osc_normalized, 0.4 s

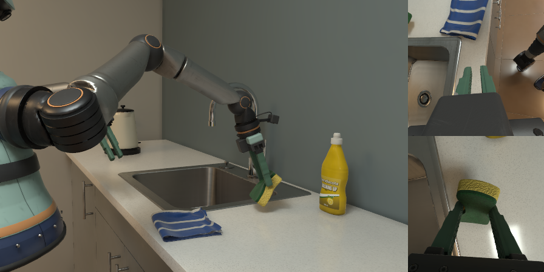R 509 -520 1000, 15 -32 -94, -88 -48 3, 42. L 396 -113 1060, -20 -60 -78, -82 54 -20, 14. Camera -531 -649 1260, 95 28 -13, 29 -96 2

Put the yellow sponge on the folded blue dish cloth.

[-0.424, 0.296, -0.010, 0.331, 0.187, 0.114, -0.01, 0.000, 0.000, 0.000, 0.000, 0.000, 0.000, 0.66]
